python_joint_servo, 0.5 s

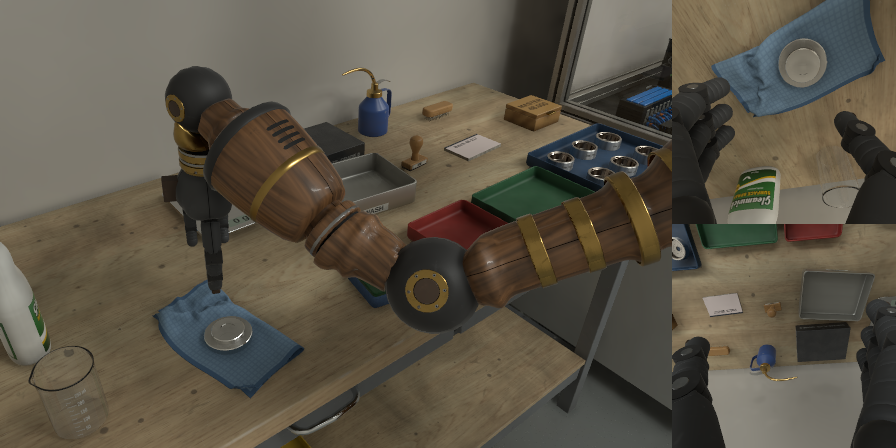R joints 112 -22 3 9 -113 -66, 669 21 1343, 0 0 -100, 0 100 0, 126, tips 0 -75 145, 23 74 147, 0 74 147, -23 74 147. L joints 42 43 70 33 -113 -37, 584 586 1040, 5 3 -100, -93 37 -4, 88, tips 0 54 145, 23 -52 147, 0 -52 147, -23 -52 147. Torso joints 805. Camera -29 841 1522, 66 -51 -55, -61 -79 1
right.servo_j([1.955, -0.377, 0.044, 0.150, -1.971, -1.160])
right.gripper.move(0.126)
right.move_thumb(0.000, -0.075, 0.145)
right.move_index(0.023, 0.074, 0.147)
right.move_middle(0.000, 0.074, 0.147)
right.move_ring(-0.023, 0.074, 0.147)
left.servo_j([0.737, 0.746, 1.223, 0.579, -1.975, -0.651])
left.gripper.move(0.088)
left.move_thumb(0.000, 0.054, 0.145)
left.move_index(0.023, -0.052, 0.147)
left.move_middle(0.000, -0.052, 0.147)
left.move_ring(-0.023, -0.052, 0.147)
torso.move(0.805)

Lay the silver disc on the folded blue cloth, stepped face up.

finish()
